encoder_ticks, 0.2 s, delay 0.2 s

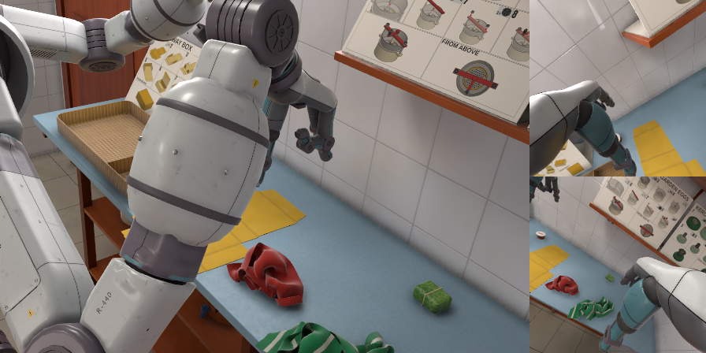R joints 8 61 57 127 78 -109 12, 394 -570 479, 0 0 -100, 100 0 0, 83, tips 21 -14 152, 22 125 154, 8 55 93. L joints 82 10 -52 104 33 -113 61, 685 -107 422, 0 0 -100, -100 0 0, 85, tips 21 14 152, 22 -129 153, 8 -54 93. Torso joints 536. Base. Camera -148 -1115 893, 58 65 -50, 77 -63 8
2135,2738,2692,3489,2936,808,2182,83,21,-14,152,22,125,154,8,55,93,2986,2164,1452,3234,2425,758,2736,85,21,14,152,22,-129,153,8,-54,93,536,0,0,2048

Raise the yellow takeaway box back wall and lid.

2179,2730,2630,3517,2916,802,2218,74,21,-5,153,22,117,154,8,54,93,2979,2207,1420,3273,2465,794,2783,71,22,5,153,22,-114,154,8,-54,93,536,0,0,2048
